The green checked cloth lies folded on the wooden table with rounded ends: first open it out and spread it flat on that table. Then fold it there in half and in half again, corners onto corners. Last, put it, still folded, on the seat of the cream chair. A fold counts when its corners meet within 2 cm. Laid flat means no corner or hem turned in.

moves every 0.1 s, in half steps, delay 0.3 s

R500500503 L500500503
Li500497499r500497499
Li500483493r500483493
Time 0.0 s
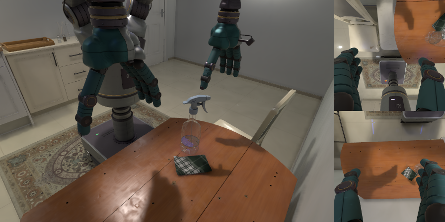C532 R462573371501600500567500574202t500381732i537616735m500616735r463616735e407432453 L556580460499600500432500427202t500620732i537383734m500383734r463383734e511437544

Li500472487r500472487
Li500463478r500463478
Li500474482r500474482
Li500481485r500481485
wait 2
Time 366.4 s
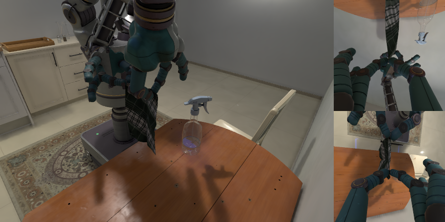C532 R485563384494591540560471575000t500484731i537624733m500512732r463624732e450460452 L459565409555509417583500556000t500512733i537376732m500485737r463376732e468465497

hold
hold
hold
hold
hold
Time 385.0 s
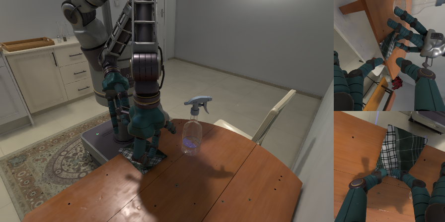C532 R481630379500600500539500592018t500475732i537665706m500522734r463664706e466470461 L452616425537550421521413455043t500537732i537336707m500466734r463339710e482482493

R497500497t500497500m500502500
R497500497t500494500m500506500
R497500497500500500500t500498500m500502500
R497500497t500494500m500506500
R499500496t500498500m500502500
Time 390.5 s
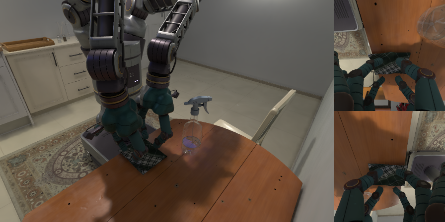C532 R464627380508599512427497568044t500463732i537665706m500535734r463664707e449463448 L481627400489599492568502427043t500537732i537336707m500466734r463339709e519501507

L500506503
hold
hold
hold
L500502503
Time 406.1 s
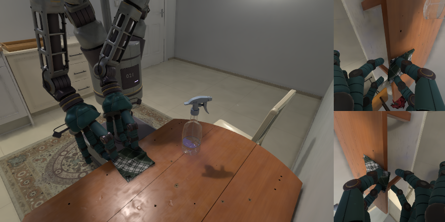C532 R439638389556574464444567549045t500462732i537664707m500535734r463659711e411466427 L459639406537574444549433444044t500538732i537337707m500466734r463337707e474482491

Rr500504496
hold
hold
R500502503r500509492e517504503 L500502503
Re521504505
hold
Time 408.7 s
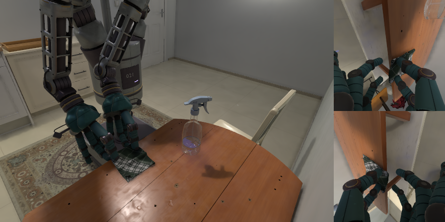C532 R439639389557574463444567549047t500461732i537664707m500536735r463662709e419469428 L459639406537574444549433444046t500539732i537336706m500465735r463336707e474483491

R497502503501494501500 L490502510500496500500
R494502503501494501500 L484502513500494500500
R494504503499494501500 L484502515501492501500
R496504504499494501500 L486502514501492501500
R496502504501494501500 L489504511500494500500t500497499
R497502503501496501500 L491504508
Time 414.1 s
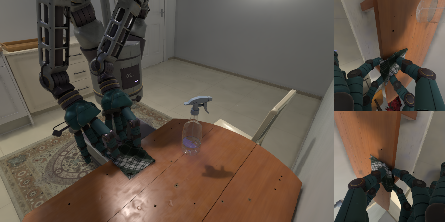C532 R442633386558574467441567545015t500476732i537664707m500520735r463660710e417462431 L461632403540574446553433448045t500537732i537336706m500464735r463336707e474479493

R496504507t500505500m500495500 L496502507t500494500m500505500
R497504506t500505500m500495500 L494500506t500494500m500505500
R497504506t500505500m500494500 L496502507t500494500m500505500
R497504506t500505500m500493499 L496502507t500494500m500505500
Rt500502499m500496498 L496502507t500494500m500505500
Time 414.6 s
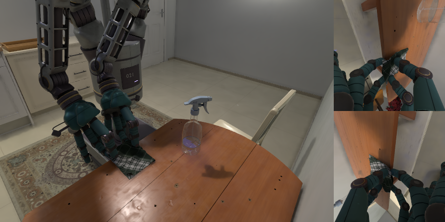C532 R441634387558574467441567545002t500483732i537664707m500513735r463660710e417463430 L460633404540574446553433447029t500529732i537336706m500472735r463336707e473479492

Rt500508497i500497503m500489495r500502498 L496500507t500495500m500505500
R499500501t500512495i500490508m500481492r500497502 L496502507t500495500m500505500
Rt500515494i500490508m500477490r500492507 L496502507t500495500m500505500
Ri500490508r500490507 Lt500495500m500505500
Ri500490507r500492506 L496502507t500494500m500505500
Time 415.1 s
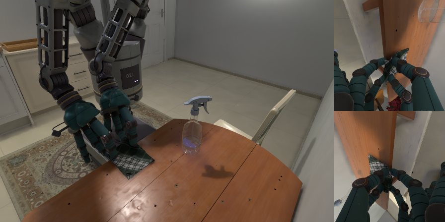C532 R441634388558574467441567545000t500484733i537660710m500513736r463657713e417464430 L459633405540574446553433448011t500520732i537336706m500480735r463336707e473479492

Ri500489507r500492505 L497504506t500494500m500505500
Ri500489507r500491506 L496506507t500494500m500505500
Ri500489507r500494504 L497506506t500494500m500506500
Ri500489506r500493504 L496506507t500497499m500503499
Ri500489506r500496502 Lt500492496i500503503m500511495r500503503
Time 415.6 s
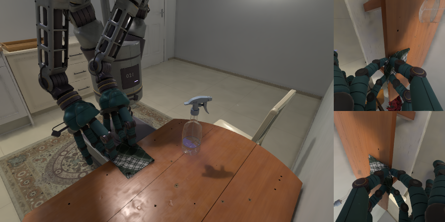C532 R441634387558574467441567545000t500484733i537645721m500512736r463644723e417464430 L458633406540574446553433448000t500514733i537336706m500485735r463336707e472479492

Ri500489506 Lt500487494i500510508m500519492r500510508
Ri500491504r500496502 Lt500483493i500510508m500524490r500510508
Rr500495502 Li500510508r500510508
Rr500495502 Li500510507r500510507
Rr500495502 Lt500484493i500510507r500510507
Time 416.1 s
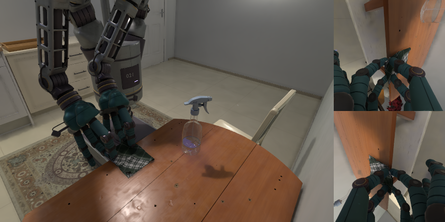C532 R441634387558574467441567545000t500484733i537628731m500512736r463636727e417464430 L457634407541574446553433448000t500513733i537342712m500485736r463342712e472480492

Rr500494502 Li500511507r500511507
Rr500494502 Li500511507r500511507
Li500511506r500511506
R501496501501500501500 L501496501501500501500i500511506r500511506
R503490500504500504500 L503490500504500504500i500511506r500509505
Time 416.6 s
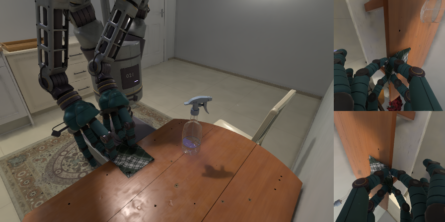C532 R441634387558574467441567545000t500484733i537624732m500512736r463626731e417464430 L457634407541574446553433448000t500513733i537357723m500485736r463358723e472480492

R507480496508500509500 L506480497508500509500i500510505r500509504
R510472493510500513500 L510472493510502513500
R516466490514500517500 L516464487514502517500
R520464486519500523500 L520464486519502523500e566470533
R520466480522500526500 L523464481522500526500
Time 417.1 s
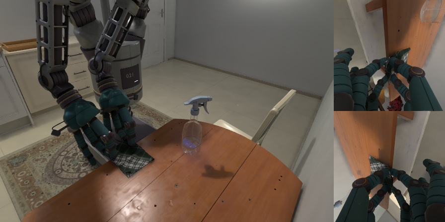C532 R442632387556577470438563548000t500484733i537624732m500512736r463624732e417457434 L458632406538577449555437445000t500513733i537374732m500485736r463374731e476475494

R520472478519500526500 L523472481521500524500
R519478476518502524500e550486535 L521478479518500524500
R522482476517502523500e601512541 L521482479518500524500
R526482475519500526500e631534546 L530482476518500524500
R531486472521500527500e635556541 L533486474521502527500
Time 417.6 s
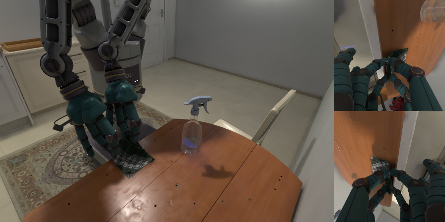C532 R446624383540590485429541557000t500484733i537624732m500513736r463624732e421446444 L462625402522591464564459435000t500513733i537376732m500485736r463375732e491472501

R533490468522500529500 L537490469522500529500
R532496469522500529500 L537496469524500527500
R530502471518500524500 L533504471518500521500
R527508473512500519500 L529510475513500516500
R524512476510500513500 L526514481508500511500
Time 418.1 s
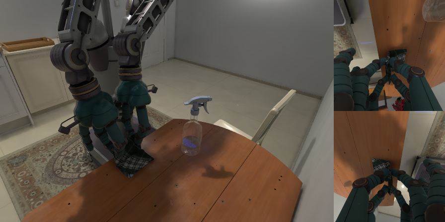C532 R452621377519598503423513563000t500485733i537624732m500513736r463624732e450459452 L468620396500598482570487430000t500513733i537376732m500485736r463375732e507488503

R521512482508502511500 L523514483507500510500
R516512487506502509500 L519514488506500509500
R511512492503500506500 L513512493504500504500
L507506499
L501502501499498499500
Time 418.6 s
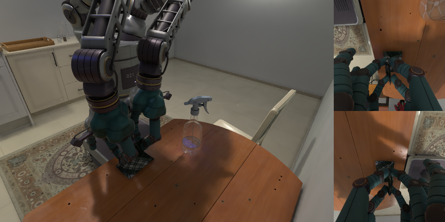C532 R458622371504599515423493564000t500485733i537624732m500513736r463624732e459475450 L474622390485599494569506428000t500513733i537376732m500485736r463375732e507504499

hold
hold
R500500500500500500500
hold
R504508496 L503508500500502500500
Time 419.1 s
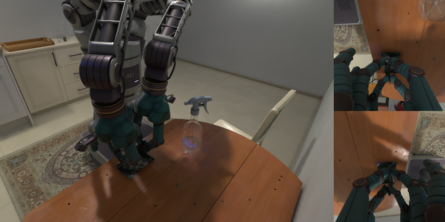C532 R459623370503599516423492563000t500485733i537624732m500513736r463624732e460477450 L475623389484599496570508429000t500513733i537376732m500485736r463375732e507506498

R510518490500502500500 L507516496
R513524487 L510524493
R510522490 L510524493
R506516494 L507518496500500500500
R501512496 L504512499
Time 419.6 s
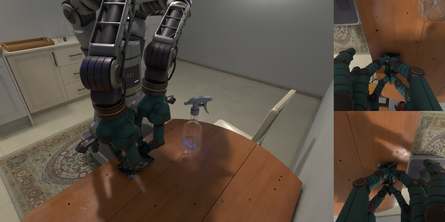C532 R460625368503599517424491564000t500485733i537624732m500513736r463624732e460481448 L476625388484599496569508428000t500513733i537376732m500485736r463375732e505509497

R501508496t500507496i500509496m500486493r500509496 L503508500499500499500t500492495i500491496m500515492r500491496
R503506497497500497500t500492498i500526486m500505497r500521489 L504504499t500510498i500475486m500496497r500478488
R506502497t500480499i500531482m500520498r500529483 L507502499497500497500t500523499i500470482m500482499r500471483
R506500497497500497500t500478500i500525483m500524500r500522486 L507500499497500497500t500525500i500474482m500479500r500478486
R509502497497500497500i500517487m500518501r500518486 L507500496496500496500t500518500i500482486r500481485
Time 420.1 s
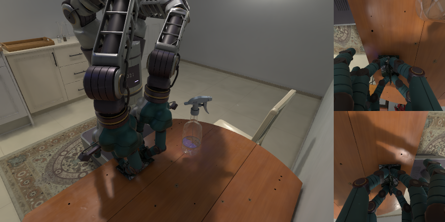C532 R462629366503599517424491564000t500484732i537629730m500512735r463629730e460484446 L477629386483599496569509428000t500513733i537371730m500485735r463370730e504512496

R509502497497500497500t500493500r500512490 L507500496t500508500
R507502496497500497500m500501500 L507502496497500497500t500502500m500498500
R509500494497500497500r500504497 L509502494497500497500
R510500493497500497500 L509500494497500497500
R510500493497500497500 L509500494497500497500
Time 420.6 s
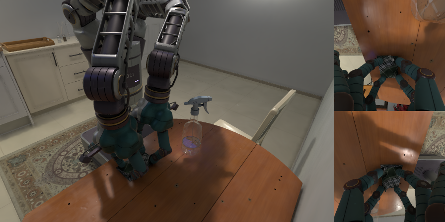C532 R463630365505599515424494564044t500463732i537664707m500535734r463662708e459484446 L479629384486599494569506428045t500538732i537337707m500465734r463337708e504512496

R509500494 L509500494497500497500
R509500494497500497500 L510500493497500497500
R510500493 L510498493497500497500
R510498493496500499500 L510498493497500497500
R510500493497500497500 L510500493
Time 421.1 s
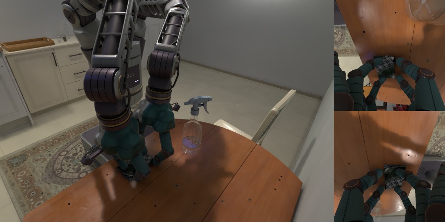C532 R466630362507599513423497564044t500463732i537664707m500535734r463664706e459484445 L482630382488599492569503428045t500538732i537336707m500465734r463336706e503512495

R510500493497500497500 L510500493497500497500
R507496493 L509496494
R509490497 L506490497
R501476501 L503478503
R496466507499500499500 L496466507
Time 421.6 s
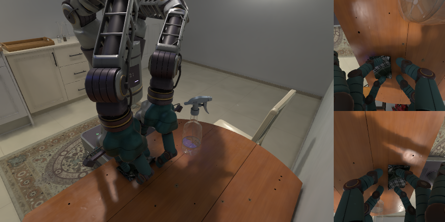C532 R468630360509599512423499564044t500463732i537664707m500535734r463664706e459485445 L484630380490599491569500428045t500538732i537336707m500465734r463336706e502512495

R484454515496500496500 L486454514497500497500
R476450524494500494500 L474450522494500494500e521448519
R467456532493500493500 L466458531493500493500e521440521
R466468533494500494500 L464468535494500494500e517444523
R476484524497500497500 L474482525497500497500
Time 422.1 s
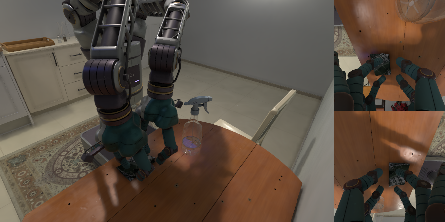C532 R467622361511599510423502564044t500463732i537664707m500535734r463664706e457475448 L483622380491599489569498428045t500538732i537336707m500465734r463336706e504504497

R490494513
hold
L503502503
hold
hold
